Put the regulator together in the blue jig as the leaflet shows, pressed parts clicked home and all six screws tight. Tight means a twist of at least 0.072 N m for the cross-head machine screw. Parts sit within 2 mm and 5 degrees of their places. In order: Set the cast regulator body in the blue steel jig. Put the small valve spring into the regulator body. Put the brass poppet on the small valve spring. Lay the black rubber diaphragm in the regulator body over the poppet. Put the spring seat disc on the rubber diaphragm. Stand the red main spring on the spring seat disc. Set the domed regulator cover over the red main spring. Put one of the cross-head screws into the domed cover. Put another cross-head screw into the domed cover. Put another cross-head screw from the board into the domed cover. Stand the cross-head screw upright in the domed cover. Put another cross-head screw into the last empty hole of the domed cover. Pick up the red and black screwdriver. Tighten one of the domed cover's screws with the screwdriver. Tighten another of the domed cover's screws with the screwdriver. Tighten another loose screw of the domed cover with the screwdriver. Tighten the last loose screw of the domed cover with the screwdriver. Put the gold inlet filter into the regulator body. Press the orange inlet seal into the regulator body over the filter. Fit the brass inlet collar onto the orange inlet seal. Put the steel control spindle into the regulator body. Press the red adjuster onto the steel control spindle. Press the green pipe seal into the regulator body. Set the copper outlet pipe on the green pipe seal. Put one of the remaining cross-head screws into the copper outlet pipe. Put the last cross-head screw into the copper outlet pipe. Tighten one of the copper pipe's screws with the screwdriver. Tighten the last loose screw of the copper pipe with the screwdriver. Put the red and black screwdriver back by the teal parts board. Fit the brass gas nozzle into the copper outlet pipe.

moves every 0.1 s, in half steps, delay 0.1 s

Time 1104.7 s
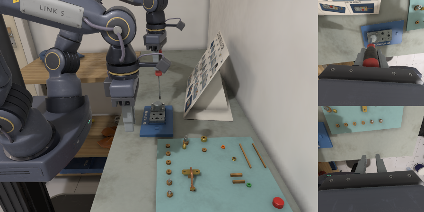C528 R478586369500600500499500400024e404501362 L494582464500600500485500401029e430506507

L478498480499388499500
L479498481499388499500
L479498481497388500500
L480498480499390501500
L482502484500390500500
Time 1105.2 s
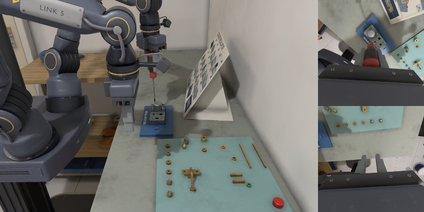C528 R478586369500600500499500400024e404501362 L489582459500600500574500433029e426503502

L487510490500390500500
L494516494499388499500
L499522499500388500500e502500484
L499520501500410500500e504500487
L499512501500450500500e503500494
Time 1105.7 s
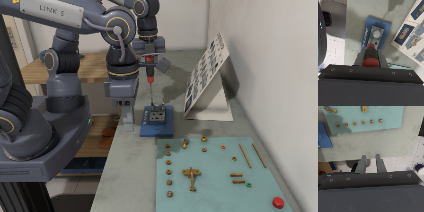C528 R478586369500600500499500400024e404501362 L487586456500600500597500524029e424502497

L497506500
L497508500500498500500
L499510501
hold
hold
